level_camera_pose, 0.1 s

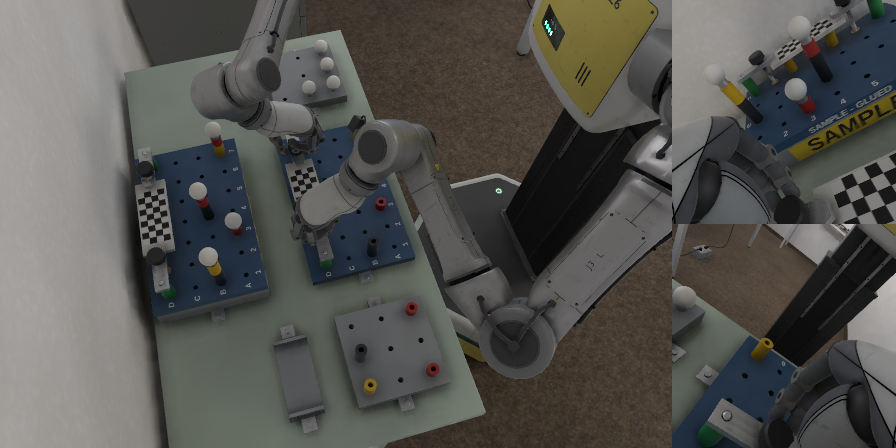R -80 860 612, 0 100 0, 97 0 23, 24, tips 15 31 135, 26 72 136, 7 69 136, -11 44 71. L -32 860 438, 0 100 0, 90 0 43, 23, tips 15 -30 134, 26 -70 136, 7 -68 136, -11 -44 70. Base. Camera 946, 0 89 46, 100 0 0
R480715403500600500597500523024t500500500i500500500m500500500r500500500 L492715360500600500590500543023t500500500i500500500m500500500r500500500 B500500500

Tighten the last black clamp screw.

R480715403500600500599500511007t501515496i499490498m499490497r500500497 L492715360500600500595500532007t501484496i499509497m499507497r500500498
